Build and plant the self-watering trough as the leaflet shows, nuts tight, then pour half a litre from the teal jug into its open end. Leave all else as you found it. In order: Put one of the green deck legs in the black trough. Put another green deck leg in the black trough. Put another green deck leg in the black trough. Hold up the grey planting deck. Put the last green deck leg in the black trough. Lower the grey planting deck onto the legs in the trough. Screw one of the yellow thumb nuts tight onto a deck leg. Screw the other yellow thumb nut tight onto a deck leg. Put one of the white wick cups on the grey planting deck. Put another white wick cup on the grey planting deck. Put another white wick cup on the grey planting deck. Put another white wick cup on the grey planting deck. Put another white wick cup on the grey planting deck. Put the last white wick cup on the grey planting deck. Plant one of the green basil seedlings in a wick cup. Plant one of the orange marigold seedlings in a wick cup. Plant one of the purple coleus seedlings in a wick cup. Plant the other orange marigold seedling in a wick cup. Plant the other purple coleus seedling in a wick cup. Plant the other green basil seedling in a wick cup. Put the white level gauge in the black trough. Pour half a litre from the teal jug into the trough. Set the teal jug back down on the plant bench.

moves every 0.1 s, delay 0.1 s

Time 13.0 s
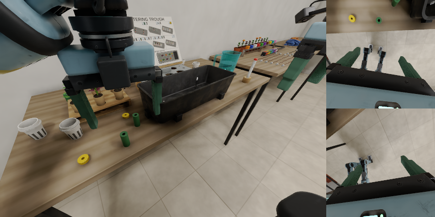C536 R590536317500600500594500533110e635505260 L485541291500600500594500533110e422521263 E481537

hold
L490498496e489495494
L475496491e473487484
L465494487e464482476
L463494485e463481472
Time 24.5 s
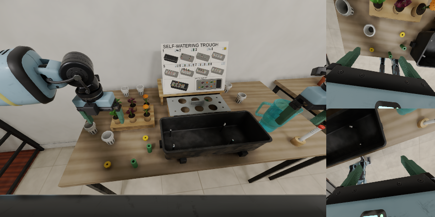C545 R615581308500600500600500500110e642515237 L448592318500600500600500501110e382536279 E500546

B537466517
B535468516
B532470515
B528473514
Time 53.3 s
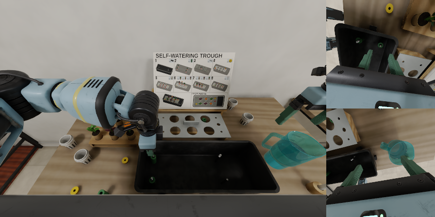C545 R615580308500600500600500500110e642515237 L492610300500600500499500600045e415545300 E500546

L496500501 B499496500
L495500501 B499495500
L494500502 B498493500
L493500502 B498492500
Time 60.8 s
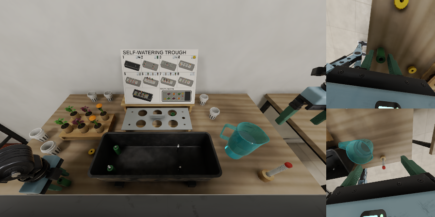C545 R615580308500600500600500500110e642515237 L401639277500600500499500600039e357550224 E500546

hold
hold
hold
hold
L500489500
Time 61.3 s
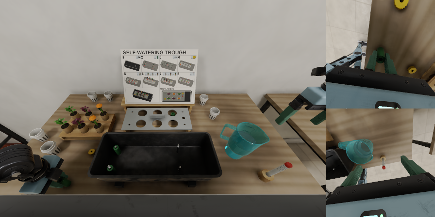C545 R615580308500600500600500500110e642515237 L401639277500600500499500600021e357550224 E500546

L500477500
L500467500
L501461499e500499484
Re500500500 L501456499
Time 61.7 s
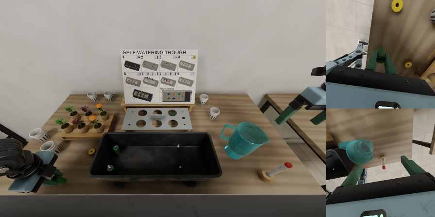C545 R615580308500600500600500500110e642515237 L401628277500600500499500600021e357548220 E500546

L501454499e501500487
Re499495499 L506453504
L514462507
L526471516
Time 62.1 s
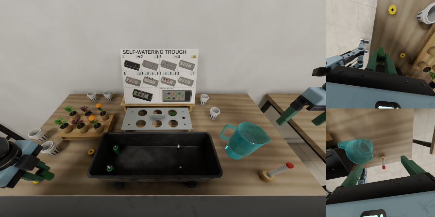C545 R615580308500600500600500500110e642516237 L403609277500600501499499600021e357547215 E500546

L537489520
L542497524e507495560
Re500500500 L543500524
L542500524e516493558
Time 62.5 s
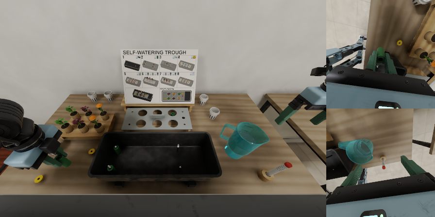C545 R615581309500600500600500500110e642515237 L419604287500600500499500600021e358547235 E500546

L542502523
L544497523
L546500518
L547500514
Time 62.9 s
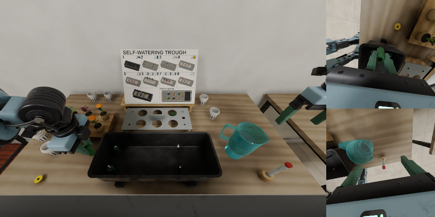C545 R615580308500600500600500500110e642515237 L435604295500600500499500600021e367544259 E500546

L547500510e534495544
L547500508
L547500507
L548501507
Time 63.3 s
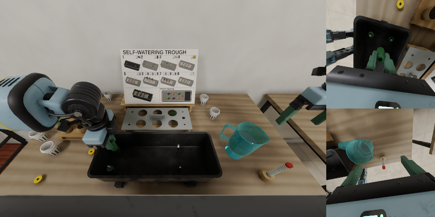C545 R615580308500600500600500500110e642515237 L457603300499600500499500600021e381542279 E500546

L548501507
L549500508e545498527
L549500508
L548500508
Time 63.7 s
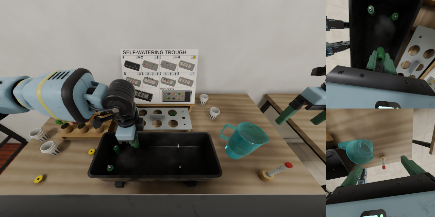C545 R615581308500600500600500500110e642515237 L478604304500600500499500600021e400543293 E500546

L547502508
L546501508
L545501508
L542501507
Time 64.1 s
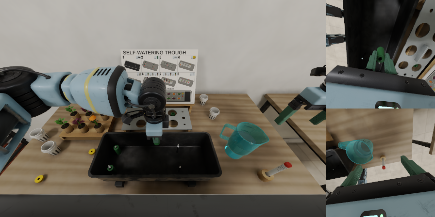C545 R615581309500600500600500500110e642515237 L499605307499600500499500600021e420543301 E500546

L539501506
L533501505
L528501505
L522501504
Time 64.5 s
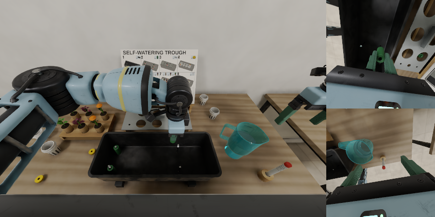C545 R615581309500600500600500500110e642515237 L514605310500600500499500600021e436545304 E500546

L517501503
L509500502
L503500501
hold
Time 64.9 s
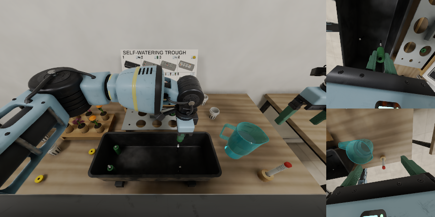C545 R615581309500600500600500500110e642515237 L520606311500600500499500600021e444545304 E500546

hold
L499506500e500499501
L499513500
L499516500
L500515501
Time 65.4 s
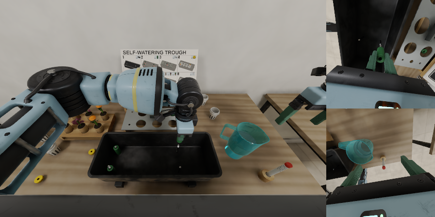C545 R615580308500600500600500500110e642515237 L520608311500600500499500600021e444545303 E500546

L500515501
L500514500
L500513500
L500511500
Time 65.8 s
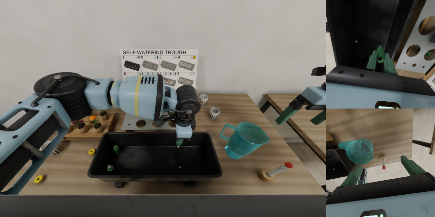C545 R615580308500600500600500500110e642515237 L520614311500600500499500600021e444549303 E500546

L501510500
L501509500
L500509500
L500507499
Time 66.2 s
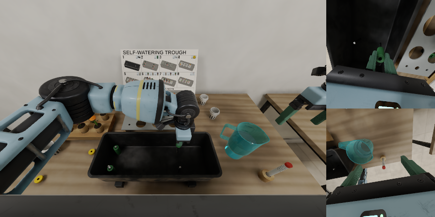C545 R615580308500600500600500500110e642515237 L520619311500600500499500600021e445551303 E500546

L500504499
hold
hold
L500506500
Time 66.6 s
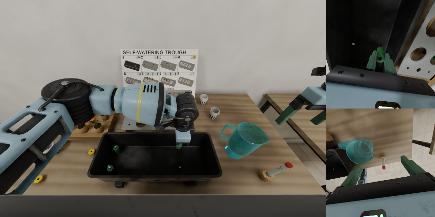C545 R615580308500600500600500500110e642515237 L520621311500600500499500600021e445552303 E500546

L499513500
L499518500
L499519500
L499518500
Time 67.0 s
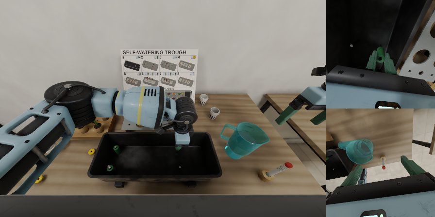C545 R615580308500600500600500500110e642515237 L520625311500600500499500600021e445555303 E500546

L500516500
L500514500
L500512500
L500511500
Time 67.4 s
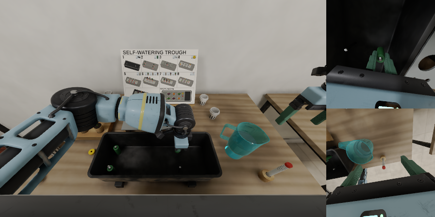C545 R615580308500600500600500500110e642515237 L520632311500600500499500600021e446559302 E500546

L500510500
L500508500
L500506501500500500521
L500505500
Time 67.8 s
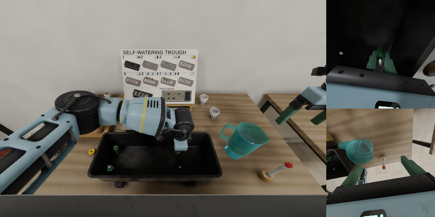C545 R615580308500600500600500500110e642515237 L520636311500600500499500600021e446561302 E500546

hold
hold
L500500500
L500500500
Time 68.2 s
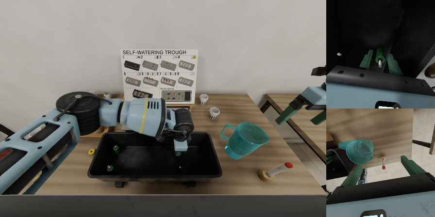C545 R615580308500600500600500500110e642515237 L520638311500600500499500600042e446562302 E500546

hold
hold
L500491500
L500480500500500500504
L500471501
